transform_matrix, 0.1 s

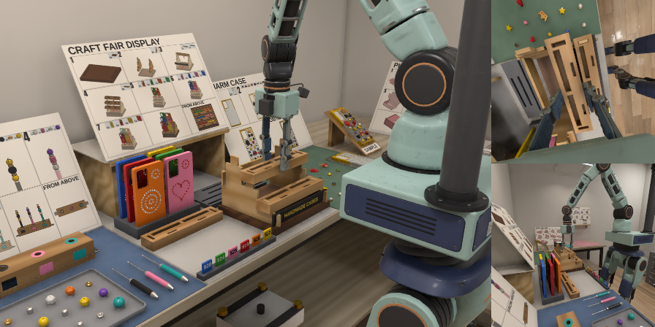R 452 -93 141, 0 0 -100, -100 -1 0, 44. Base. Camera -320 854 575, 64 -69 -34, -73 -68 0
matrix: 0.005 -1.000 0.004 0.452 -1.000 -0.005 0.000 -0.093 0.000 -0.004 -1.000 0.141; gripper: 0.044
base: 0.000 0.000 0.000

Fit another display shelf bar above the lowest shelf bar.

matrix: 0.005 -1.000 0.005 0.452 -1.000 -0.005 0.000 -0.093 0.000 -0.005 -1.000 0.128; gripper: 0.035
